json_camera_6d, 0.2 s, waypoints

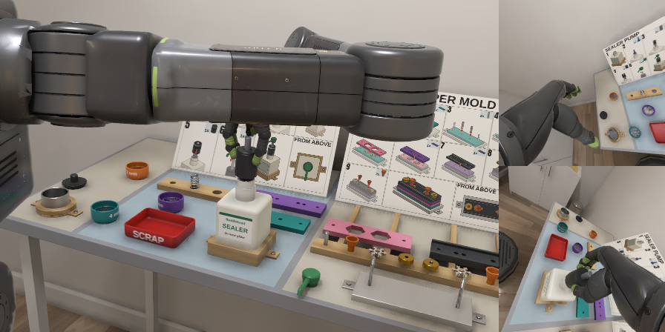R -5 -21 935, -6 93 36, -75 -28 60, 33, tips 16 23 124, 24 70 125, 6 71 125, -10 43 56, -22 42 51. L -314 -345 967, -5 93 36, -2 36 -93, 96, tips 15 12 123, 21 -106 124, 4 -106 125, -13 -107 122, -28 -104 102. Camera 516, 5 -93 -36
{"right": {"position": [-0.005, -0.021, 0.935], "rotation": [-0.654, 0.238, -0.718, -0.754, -0.277, 0.595], "gripper": 0.033, "thumb": [0.016, 0.023, 0.124], "index": [0.024, 0.070, 0.125], "middle": [0.006, 0.071, 0.125], "ring": [-0.010, 0.043, 0.056], "little": [-0.022, 0.042, 0.051]}, "left": {"position": [-0.314, -0.345, 0.967], "rotation": [0.998, 0.057, 0.003, -0.018, 0.357, -0.934], "gripper": 0.096, "thumb": [0.015, 0.012, 0.123], "index": [0.021, -0.106, 0.124], "middle": [0.004, -0.106, 0.125], "ring": [-0.013, -0.107, 0.122], "little": [-0.028, -0.104, 0.102]}}

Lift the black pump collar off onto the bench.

{"right": {"position": [-0.004, -0.027, 0.932], "rotation": [-0.655, 0.237, -0.718, -0.754, -0.277, 0.596], "gripper": 0.018, "thumb": [0.018, 0.050, 0.116], "index": [0.022, 0.057, 0.121], "middle": [0.006, 0.057, 0.120], "ring": [-0.010, 0.043, 0.055], "little": [-0.021, 0.042, 0.051]}, "left": {"position": [-0.314, -0.345, 0.968], "rotation": [0.999, 0.054, 0.002, -0.018, 0.360, -0.933], "gripper": 0.096, "thumb": [0.015, 0.012, 0.123], "index": [0.021, -0.106, 0.124], "middle": [0.004, -0.106, 0.125], "ring": [-0.013, -0.107, 0.122], "little": [-0.028, -0.104, 0.102]}}
